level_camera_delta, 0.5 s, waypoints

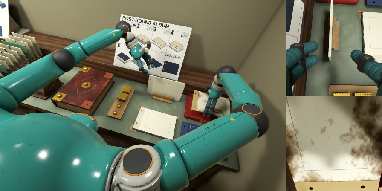R 406 612 553, 7 99 13, -29 15 -95, 126, tips 0 -78 143, 12 78 143, -12 79 143. L 66 484 657, 58 79 -18, -30 0 -96, 49, tips 0 34 146, 12 -32 147, -12 -32 147. Base. Camera 676, 5 72 69, 100 -7 0

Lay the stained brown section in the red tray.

R500499500500500500499t500520506i500485505m500486505 L512513503501499500497t500498500i500502500m500502500 B500500500
